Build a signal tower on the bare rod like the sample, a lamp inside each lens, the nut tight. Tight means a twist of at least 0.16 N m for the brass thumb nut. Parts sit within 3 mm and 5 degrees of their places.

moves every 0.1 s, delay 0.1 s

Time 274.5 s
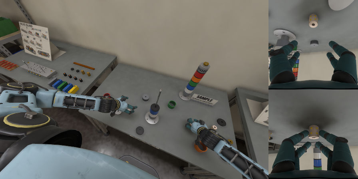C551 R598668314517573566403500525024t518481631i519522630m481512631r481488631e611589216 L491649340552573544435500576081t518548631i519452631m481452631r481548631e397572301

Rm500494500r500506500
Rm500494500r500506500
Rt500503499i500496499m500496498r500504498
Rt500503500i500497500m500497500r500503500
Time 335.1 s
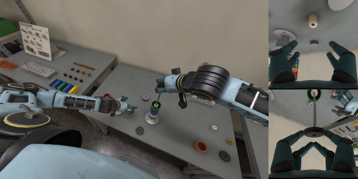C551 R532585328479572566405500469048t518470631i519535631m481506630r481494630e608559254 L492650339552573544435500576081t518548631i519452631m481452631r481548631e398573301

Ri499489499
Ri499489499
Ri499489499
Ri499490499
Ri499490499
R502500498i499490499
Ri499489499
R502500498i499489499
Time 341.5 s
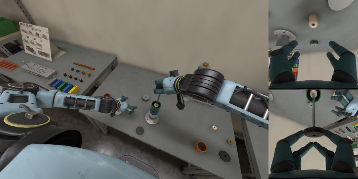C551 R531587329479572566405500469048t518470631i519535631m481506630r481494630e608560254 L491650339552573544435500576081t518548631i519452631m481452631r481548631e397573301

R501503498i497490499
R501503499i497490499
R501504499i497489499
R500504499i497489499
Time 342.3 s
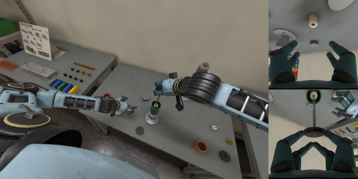C551 R532590329479572566405500469048t518470631i519535631m481506630r481494630e608561254 L491650339552573544435500576081t518548631i519452631m481452631r481548631e397573301

R500504498i497489498
R500504498i497489498
R500504498i497490499
R501503498i497490499
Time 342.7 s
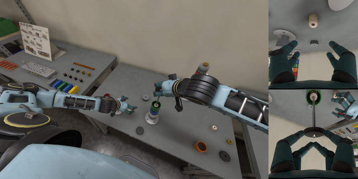C551 R531591329479572566405500469048t518470631i519535631m481506630r481494630e608562253 L491650339552573544435500576081t518548631i519452631m481452631r481548631e397573301

R501502498i497490499
Ri497489499
R500500499i497489499
Ri497489499
Ri497489499
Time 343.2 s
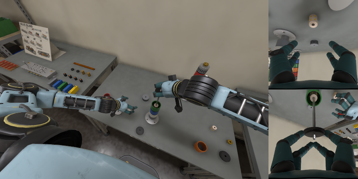C551 R532592329479572566405500469048t518470631i519535631m481506630r481494630e608563253 L491650339552573544435500576081t518548631i519452631m481452631r481548631e397573301

Ri497489498
R501500498i497489498
R501502499i497490498
R501506499i497490499
R500510499i497490499
R500515499i497490499
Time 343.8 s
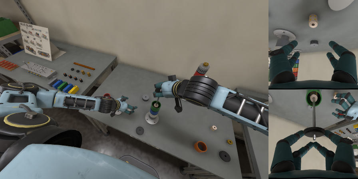C551 R532593329479572566405500469048t518470631i519535631m481506630r481494630e608564253 L491650339552573544435500576081t518548631i519452631m481452631r481548631e398573301

R500518499i497489499
R501520499i497489499
R500521498i497489499
R500521498i497489499
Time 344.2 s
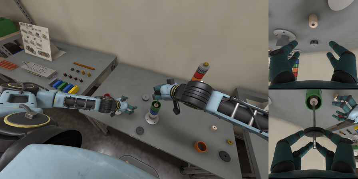C551 R532599329479572566405500469048t518470631i519535631m481506630r481494630e607567252 L491650339552573544435500576081t518548631i519452631m481452631r481548631e398573301

R500521498i497489499e500507499
R501521498i497490498e500506498
R501521498i497490498
R501520498i497489498
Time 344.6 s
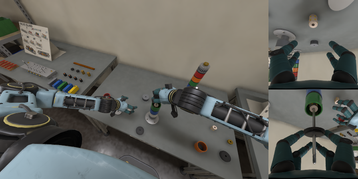C551 R531605329479572566405500469048t518470631i519535631m481506630r481494630e607568252 L491649339552573544435500576081t518548631i519452631m481452631r481548631e397572301

R501521498i497490499
R501522498i497490499
R500522498i497490499
R500521498i497489499
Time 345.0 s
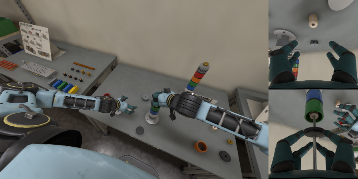C551 R532613329479572566405500469048t518470631i519535631m481506630r481494630e607572250 L491649339552573544435500576081t518548631i519452631m481452631r481548631e397572301

R500519498i497489499
R500516499i497489499
R500512499i497490499
R500507499i497490499
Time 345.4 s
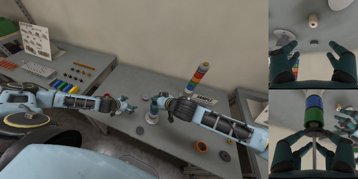C551 R532619329479572566405500469048t518470631i519535631m481506630r481494630e606575250 L491649339552573544435500576081t518548631i519452631m481452631r481548631e397572301

Ri497489499
Ri497489499
Ri497489499
Ri497489498
Ri497490498
Ri497490498
R500500499i497490499
R500501499i497490499
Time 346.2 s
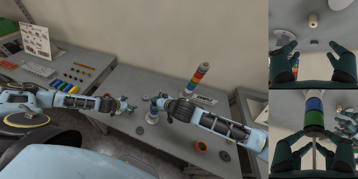C551 R532621329479572566405500469048t518470631i519535631m481506630r481494630e606576249 L491649339552573544435500576081t518548631i519452631m481452631r481548631e397572301

R500502498i497490499
R500502498i497489499
R500502498i497489499
R501502498i497489499
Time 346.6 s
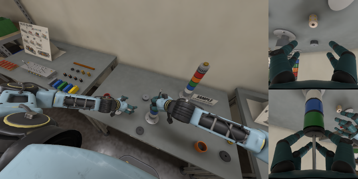C551 R531622329479572566405500469048t518470631i519535631m481506630r481494630e606576249 L492649339552573544435500576081t518548631i519452631m481452631r481548631e397572301

R501502499i497490499
R501502499i497490499
R500503499i497490499
R500503498i497490499
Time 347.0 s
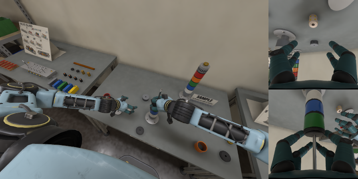C551 R532622329479572566405500469048t518470631i519535631m481506630r481494630e606576249 L491649339552573544435500576081t518548631i519452631m481452631r481548631e397572301

R500504498t501506499i497488498m500492496r500508496
R501499499t501507499i497487497m500490495r500510495
Ri497487498
Ri497488498
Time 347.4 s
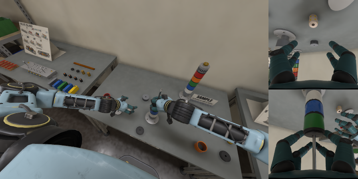C551 R532623329479572566405500469047t519470631i519534631m481506630r481494630e606576249 L492649340552573544435500576081t518548631i519452631m481452631r481548631e397572301

Ri497488498
Ri497488498
Ri497488498
Rt500504500i499494500m500495498r500505498
Rt500499500i500501500m500501500r500501500
Rt500498500i500502500m500502500r500498500
Rt500496500i500504500m500504500r500496500
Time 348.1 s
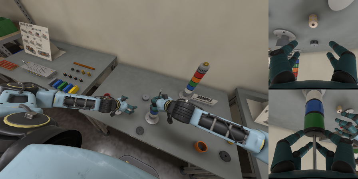C551 R532623329479572566405500469050t519469631i519536631m481508631r481493631e606576249 L492649339552573544435500576081t518548631i519452631m481452631r481548631e397572301

Rt500490500i500510500m500516500r500484500
Rt500478500i500522500m500537501r500463501
Rt500482500i500518500m500536501r500464501
Rt500493500i500508500
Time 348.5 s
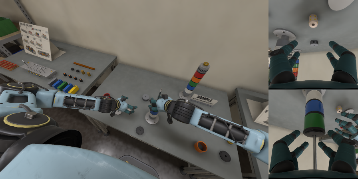C551 R532623329479572566405500469079t519454631i519549631m481529632r481471632e606576249 L492649339552573544435500576081t518548631i519452631m481452631r481548631e397572301

Ri500498500m500512499r500487499
Rt500503500i500494500m500505499
hold
hold
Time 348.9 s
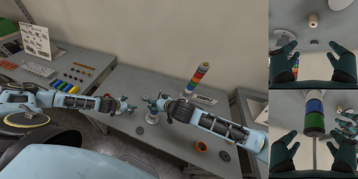C551 R532623329479572566405500469081t519452631i519549631m481548631r481452631e606576249 L491649339552573544435500576081t518548631i519452631m481452631r481548631e397572301

Ri500498500
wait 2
R501500495
R502500491
R505502484
R508503478
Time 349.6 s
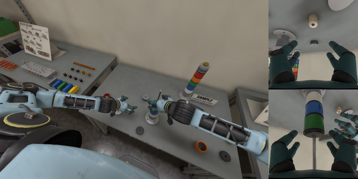C552 R531627324478572566405500468080t519452631i519548631m481548631r481452631e607581246 L490654337551573545434500575081t518548631i519452631m481452631r481548631e397576297

R511505469
R514506462500501500500
R519508459500503500500
R524509461500506500500
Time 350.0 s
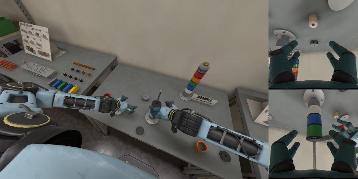C551 R536624317479572566405500470080t519452631i519548631m481548631r481452631e610577241 L492649339552573544435500576081t518548631i519452631m481452631r481548631e397572301

R531511467500508500500
R535513473500509500500
R539514478500509500500
R540514480500509500500
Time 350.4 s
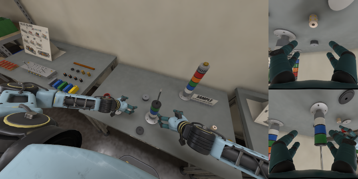C551 R547629306486572568402500479080t519452631i519548631m481548631r481452631e617576225 L492649340552573544435500576081t518548631i519452631m481452631r481548631e397572301

R541515480500509499500
R540515480500509499500
R540515479500509499500
R540515479500510500500
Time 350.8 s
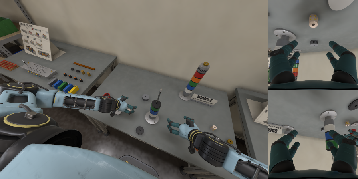C551 R561634300493572569401500490080t519452631i519548631m481548631r481452631e620573213 L491649340552573544435500576081t518548631i519452631m481452631r481548631e397572301

R540515479500510500500
R539516480500510500500
R539516480500509500500
R539516479500509500500
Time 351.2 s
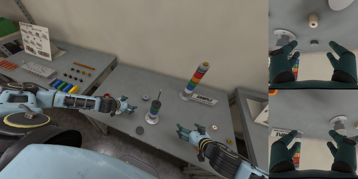C551 R574639293501572569400500501080t519452631i519548631m481548631r481452631e620569203 L491649340552573544435500576081t518548631i519452631m481452631r481548631e397572301

R539515479500509500500
R539515478499510500500
R540514480500510500500
R539514481500509500500
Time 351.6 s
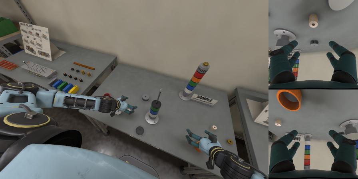C551 R588644287508572569401500511080t519452631i519548631m481548631r481452631e620564195 L491649340552573544435500576081t518548631i519452631m481452631r481548631e397572301

R535512483500508499500
R528510485500507499500
R520507488
R514505492500504500500
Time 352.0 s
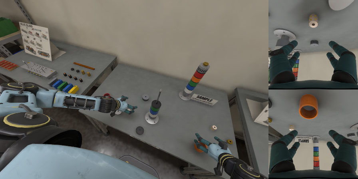C551 R598648282514572568402500519080t519452631i519548631m481548631r481452631e620561192 L491649340552573544435500576081t518548631i519452631m481452631r481548631e397572302

hold
R503501498
hold
hold
hold
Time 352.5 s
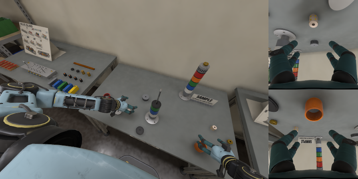C551 R600649281515572568402500522080t519452631i519548631m481548631r481452631e620561191 L491649340552573544435500576081t518548631i519452631m481452631r481548631e397572302

hold
hold
R498499500
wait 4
L499501499
L499504499
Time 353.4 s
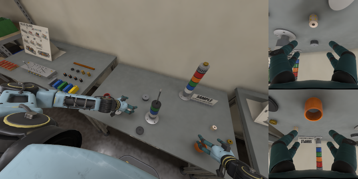C551 R600649281515572568402500521080t519452631i519548631m481548631r481452631e620561191 L491649340552573544435500576081t518548631i519452631m481452631r481548631e397572302

L500509499
L500513499
L500516499
L499518499501500499500
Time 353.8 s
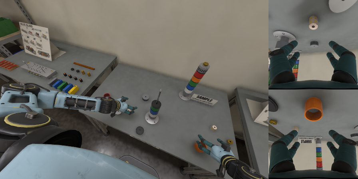C551 R600649281515572568402500521080t519452631i519548631m481548631r481452631e620561191 L492653340552573544435500576081t518548631i519452631m481452631r481548631e398575302

L499520499
L499520499
L499520498
L499520499
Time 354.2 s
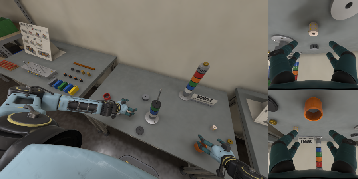C551 R600649281515572568402500521080t519452631i519548631m481548631r481452631e620561191 L491659340552572545435500576081t518548631i519452631m481452631r481548631e400578301

L499519499
L499517499
L499512498
L499508498
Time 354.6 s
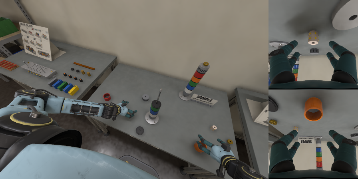C551 R600649281515572568402500521080t519452631i519548631m481548631r481452631e620561191 L491666340552572545435500576081t518548631i519452631m481452631r481548631e402582300

hold
hold
hold
hold
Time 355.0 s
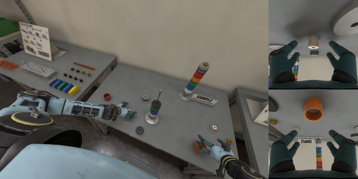C551 R600649281515572568402500521080t519452631i519548631m481548631r481452631e620561191 L491667339552572545435500576081t518548631i519452631m481452631r481548631e402583300

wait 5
Lt500495500i500506500m500505500r500495500
hold
Lt500495500i500506500m500505500r500495500
Lt500495500i500506500m500505500r500495500
Lt500495500i500506500m500505500r500495500
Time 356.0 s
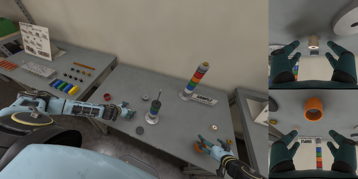C551 R600649281515572568402500521080t519452631i519548631m481548631r481452631e620561191 L491667339552572545435500576068t518542631i519458631m481458631r481542631e402583300

Lt500495500i500505500m500505500r500495500
Lt500495500i500505500m500505500r500495500
Lt500495500i500505500m500505500r500495500
Lt500495500i500505500m500505500r500495500
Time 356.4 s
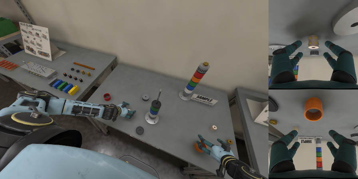C551 R600649281515572568402500521080t519452631i519548631m481548631r481452631e620561191 L491667339552572545435500576056t518536631i519464631m481463631r481537631e402583300

Lt500495500i500505500m500505500r500495500
Lt500495500i500505500m500505500r500495500
Lt500495500i500505500m500505500r500495500
Lt500495500i500505500m500505500r500495500
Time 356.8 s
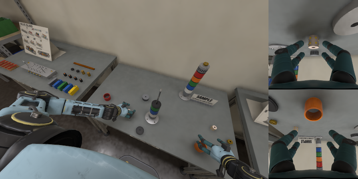C551 R600649281515572568402500521080t519452631i519548631m481548631r481452631e620561191 L491667339552572545435500576046t518531631i519469631m481468631r481532631e402583300

Lt500495500i500505500m500505500r500495500
Lt500495500i500505500m500505500r500495500
Lt500495500i500505500m500505500r500495500
Lt500495500i500505500m500505500r500495500
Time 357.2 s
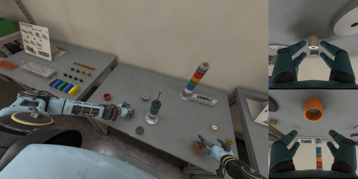C551 R600649281515572568402500521080t519452631i519548631m481548631r481452631e620561191 L491667339552572545435500576032t518524631i519475631m481474631r481526631e402583300

Lt500495500i500505500m500505500r500495500
Lt500495500i500505500m500505500r500495500
Lt500495500i500505500m500505500r500495500
Lt500498500i500502500m500505500r500495500
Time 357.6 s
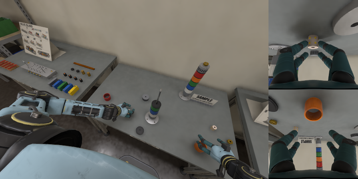C551 R600649281515572568402500521080t519452631i519548631m481548631r481452631e620561191 L491667339552572545435500576023t518519631i519480631m481480631r481520631e402583300

Lt500501500i500499500m500505500r500495500
Lm500505500r500495500
Lm500505500r500495500
Li500501500m500505500r500495500
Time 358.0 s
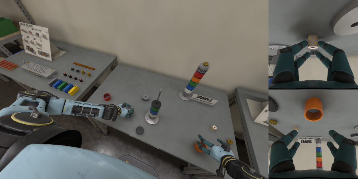C551 R600649281515572568402500521080t519452631i519548631m481548631r481452631e620561191 L491667339552572545435500576025t518519631i519479631m481485631r481515631e402583300

Lm500505500r500495500
Lm500505500r500495500
Lm500505500r500495500
Lm500505500r500495500
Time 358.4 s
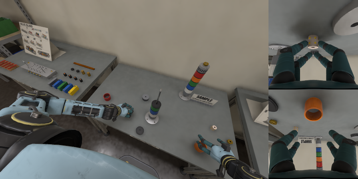C551 R600649281515572568402500521080t519452631i519548631m481548631r481452631e620561191 L491667339552572545435500576024t518520631i519479631m481491631r481509631e402583300

Lt500498499i500503499m500502499r500498499
Lt500492498i500511497m500508496r500491496
Lt500488496i500519494m500515492r500485492
Lt500487495i500521492m500518490r500482490
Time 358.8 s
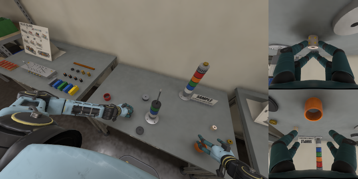C551 R600649281515572568402500521080t519452631i519548631m481548631r481452631e620561191 L491667339552572545435500576020t518517631i519481631m481494630r481506630e402583300

hold
hold
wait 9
L500496500
L500492500
